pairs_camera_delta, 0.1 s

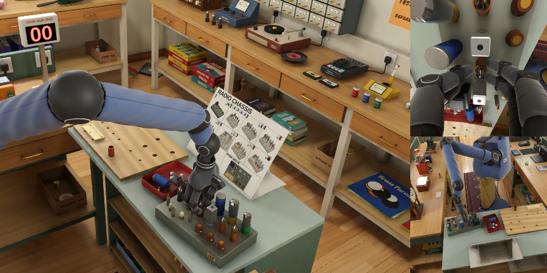R -12 227 1567, -8 77 63, -75 37 -55, 24, tips 0 -24 177, 15 23 178, -15 23 179. Base. Camera 1127, 6 -84 -53

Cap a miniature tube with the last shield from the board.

position x=+1 y=-7 z=-4 grip=+1 thumb thumb_x=+0 thumb_y=+0 thumb_z=+0 index index_x=+0 index_y=+0 index_z=+0 middle middle_x=+0 middle_y=+0 middle_z=-1
